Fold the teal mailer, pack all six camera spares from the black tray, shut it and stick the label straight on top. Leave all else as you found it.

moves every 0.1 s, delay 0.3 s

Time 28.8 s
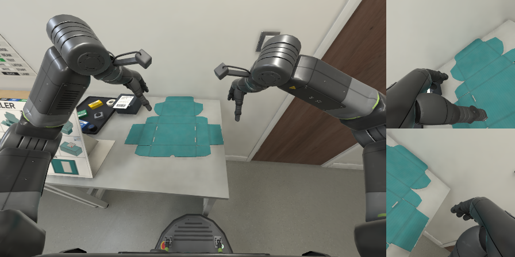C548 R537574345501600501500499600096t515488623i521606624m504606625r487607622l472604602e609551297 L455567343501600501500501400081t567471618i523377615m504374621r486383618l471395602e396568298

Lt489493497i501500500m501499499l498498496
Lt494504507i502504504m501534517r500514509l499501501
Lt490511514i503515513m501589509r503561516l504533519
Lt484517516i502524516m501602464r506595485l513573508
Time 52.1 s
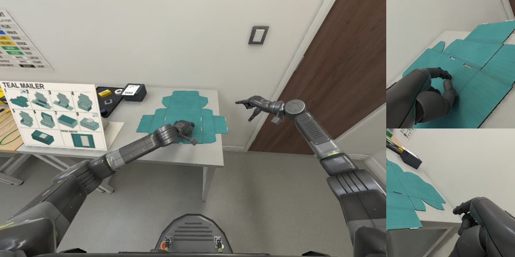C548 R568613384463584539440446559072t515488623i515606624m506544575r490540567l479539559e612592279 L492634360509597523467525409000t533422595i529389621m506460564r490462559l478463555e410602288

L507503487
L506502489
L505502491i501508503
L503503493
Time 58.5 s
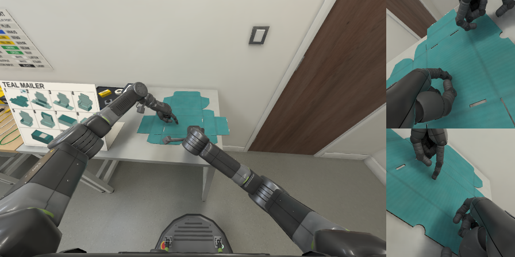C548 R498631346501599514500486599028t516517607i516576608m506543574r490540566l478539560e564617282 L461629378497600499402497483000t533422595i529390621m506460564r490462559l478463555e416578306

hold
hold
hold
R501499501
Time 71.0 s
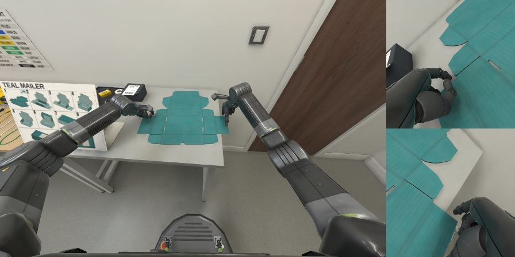C548 R545628385501598480499520598071t515488623i515605624m506543574r490540566l478539560e577592302 L435631383501600501491501400000t533422595i529390621m506460564r490462559l478463555e393579290

R501500490 L507499490
R502498489 L507499490
R503498488 L508499489i500503501
R505499486 L508499487
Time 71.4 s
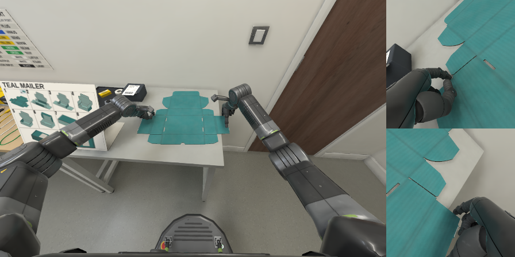C548 R545629383501598480499520598071t515488623i515605624m506543574r490540566l478539560e578594301 L436631381501600501491501400000t533422595i528389621m506460564r490462559l478463555e392579289

R507500484 L510499485
R508499483 L511499484i501503501
R509499482 L512499483
R510499482 L511499483i501503502e496499497
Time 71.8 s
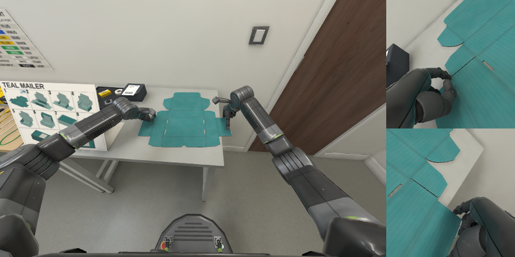C548 R546628378502598481499519598072t515488623i515605624m506543574r490540566l478539560e581596298 L439631377501600501491501400000t533422595i528390621m506460564r490462559l478463555e391579288

R510500481 L511500482e496499497
R511499481 L512500481i500502501
R511499481 L513500480
R512499480 L513500479
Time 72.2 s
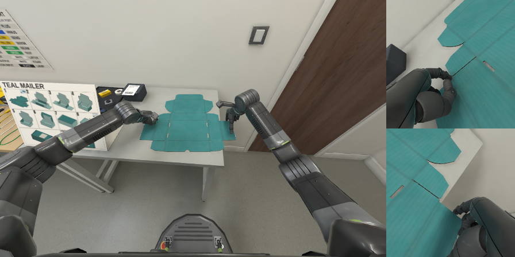C548 R550628371501598481499519598072t515488623i515605624m506543574r490540566l478539560e588600292 L444630370501600501492501400000t533422595i529391622m506460564r490462559l478463555e388579285

R512500480e517502487 L512500480i501502501
R512499480 L512500481
R511499481 L512500481i501502501
R511499482 L511500482
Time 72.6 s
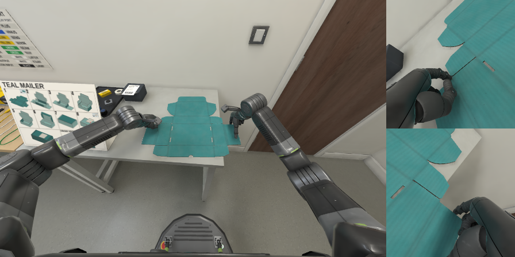C548 R554628364501598481499519598072t515488623i515605624m506543574r490540566l478539560e592602288 L448630363501600501492501400000t533422595i528391622m506460564r490462559l478463555e387580284

R511499483 L511499482i500502500
R511499484 L510499484
R510499485 L510499485
R509499487 L508499487
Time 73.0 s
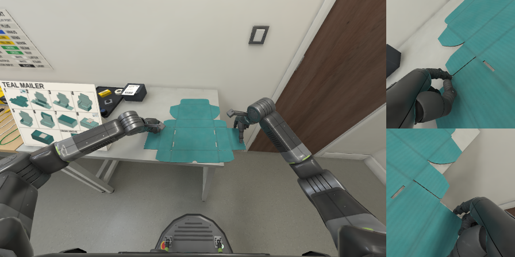C548 R558628357501598481499519598072t515488623i515605624m506543574r490540566l478539560e599602282 L452630356501600501491501400000t533422595i529390621m506460564r490462559l478463555e387581283

R508499488 L507499488
R507499490 L506499489
R505499493 L504499493i500502501
hold
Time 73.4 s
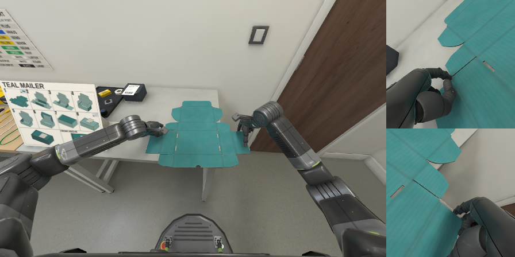C548 R562628351501598481499519598072t515488623i515605624m506543574r490540566l478539560e604603277 L456630350501600501491501400000t533422595i529390621m506460564r490462559l478463555e387583282

hold
Li501501501
hold
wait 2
R499499499 L500500499i501500500
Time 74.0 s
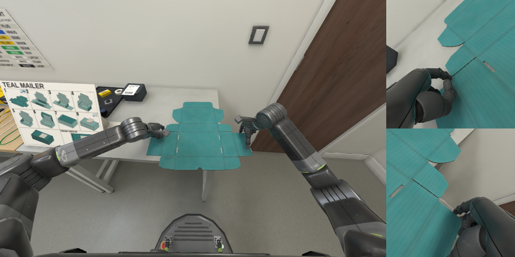C548 R564628350501598480499520598072t515488623i515605624m506543574r490540566l478539560e605603275 L457630349501600501491501400000t533422595i529391622m506460564r490462559l478463555e387583282

hold
Li501499499
hold
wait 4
Li500501500
